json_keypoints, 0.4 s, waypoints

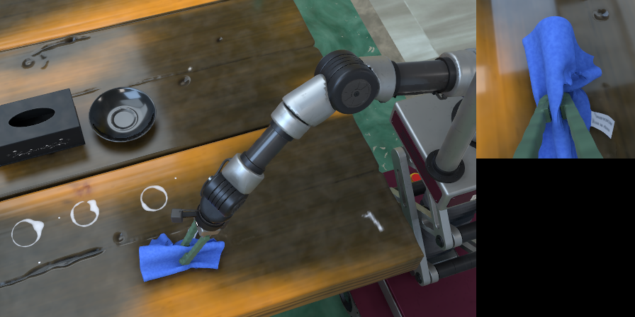R 1 769 783, -1 39 -92, 100 0 -1, 5. Camera -688 908 2354, 49 -19 -85, -32 -95 2
{"arm": {"points": [1.8, 723.2, 893.2, -11.9, 769.5, 782.6, 13.6, 769.4, 782.4]}}

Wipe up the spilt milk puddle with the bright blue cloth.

{"arm": {"points": [2.4, 737.4, 889.2, -11.4, 786.0, 779.5, 15.7, 785.9, 779.4]}}
